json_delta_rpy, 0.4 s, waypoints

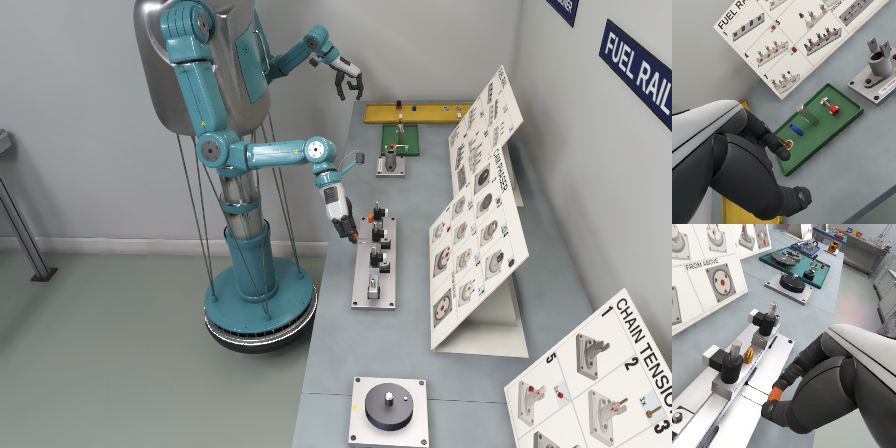R 453 -507 938, 35 -1 -94, -1 -100 1, 5, tips 16 32 124, 17 59 126, 7 45 62. L 396 168 1024, 1 0 -100, -100 0 -1, 21, tips 15 -22 124, 15 -72 125, 6 -43 74. Base. Camera 556 -1510 1704, -12 80 -58, 99 10 -6

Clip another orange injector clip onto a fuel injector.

{"right": {"position": {"x": 9.3, "y": 0.6, "z": -0.5}, "rotation": {"roll": -0.3, "pitch": 0.4, "yaw": -1.1}, "grip": 0.00, "thumb": {"thumb_x": 1.5, "thumb_y": 13.5, "thumb_z": -4.1}, "index": {"index_x": 2.0, "index_y": -14.4, "index_z": -5.4}, "middle": {"middle_x": 0.0, "middle_y": 0.0, "middle_z": -0.1}}, "left": {"position": {"x": -0.2, "y": 0.0, "z": 0.1}, "thumb": {"thumb_x": 0.1, "thumb_y": 0.1, "thumb_z": 0.0}, "index": {"index_x": -0.1, "index_y": -0.1, "index_z": 0.0}, "middle": {"middle_x": -0.1, "middle_y": 0.2, "middle_z": 0.7}}, "base": {"forward": -0.1, "left": 0.0, "turn_left": 0.0}}
